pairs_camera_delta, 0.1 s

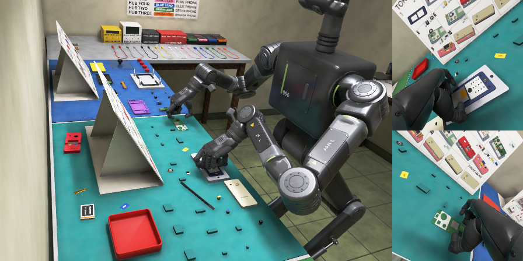R -71 -48 1371, -12 88 47, -91 10 -41, 30, tips 16 16 107, 16 78 108, 6 44 74, -10 40 66, -22 39 59. L 46 129 1094, -15 88 46, 92 -5 38, 29, tips 17 -16 108, 16 -75 107, 6 -43 74, -10 -40 66, -22 -39 59. Base. Camera 634, 12 -88 -47

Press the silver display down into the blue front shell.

R: position x=-1 y=+0 z=+0 rotation rx=+0.0 ry=+0.1 rz=-0.1 thumb thumb_x=+0 thumb_y=+0 thumb_z=+0 index index_x=+0 index_y=+0 index_z=+0 middle middle_x=+0 middle_y=+0 middle_z=+0 ring ring_x=+0 ring_y=+0 ring_z=+0 little little_x=+1 little_y=+0 little_z=+0 | L: position x=-8 y=+1 z=-3 rotation rx=+0.0 ry=-0.9 rz=+0.3 grip=-16 thumb thumb_x=+1 thumb_y=-10 thumb_z=-6 index index_x=+0 index_y=+0 index_z=+1 middle middle_x=+0 middle_y=+0 middle_z=+0 ring ring_x=+0 ring_y=+0 ring_z=+0 little little_x=+0 little_y=+0 little_z=+0 | base forward=+0 left=+0 turn_left=+0.0
